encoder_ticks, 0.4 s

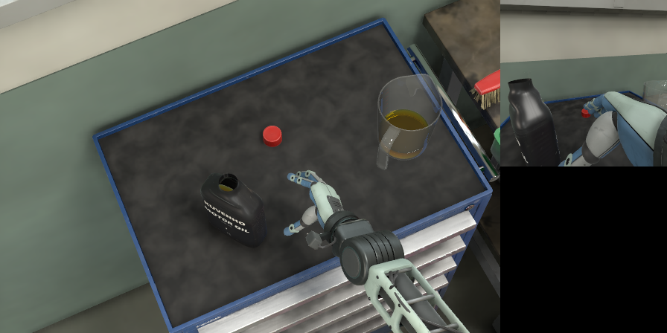R joints 82 -16 -3 124 23 10 27, 346 -568 134, 57 -46 -68, -50 -85 16, 81, tips 13 -10 103, 17 89 104, 4 90 105, -11 90 102, -24 88 86. Camera 560 -18 1521, -11 -42 -90, -92 40 -7
2978,1864,2012,3454,2314,2159,2356,81,13,-10,103,17,89,104,4,90,105,-11,90,102,-24,88,86

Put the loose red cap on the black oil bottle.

2785,1923,1789,3319,2421,2368,1955,81,13,-10,103,17,89,105,3,89,105,-11,90,102,-24,88,86
